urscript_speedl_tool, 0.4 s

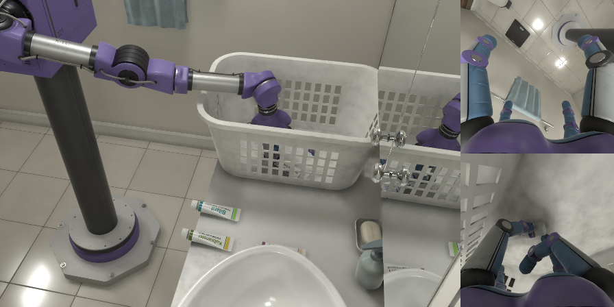R 147 1111 1146, 18 98 -6, 33 0 94, 24, tips 0 -23 179, -26 0 113, 5 20 179, -140 0 161. L -223 661 1687, 0 100 0, -23 0 -97, 195, tips 0 110 179, 110 0 179, 0 -110 179, -110 0 179. Camera 1968, 0 70 72, 100 0 0

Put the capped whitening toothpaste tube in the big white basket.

speedl(in_tool([-0.014, -0.001, -0.044, 0.00, 0.00, 0.00]), a=5) # right
rq_move(231) # right
set_thumb([0.000, 0.000, 0.000]) # right
set_index([0.000, 0.000, 0.000]) # right
set_middle([0.000, 0.000, 0.000]) # right
set_ring([0.000, 0.000, 0.000]) # right
speedl(in_tool([0.000, 0.000, 0.000, 0.00, 0.00, 0.00]), a=5) # left
rq_move(0) # left
set_thumb([0.000, 0.000, 0.000]) # left
set_index([0.000, 0.000, 0.000]) # left
set_middle([0.000, 0.000, 0.000]) # left
set_ring([0.000, 0.000, 0.000]) # left
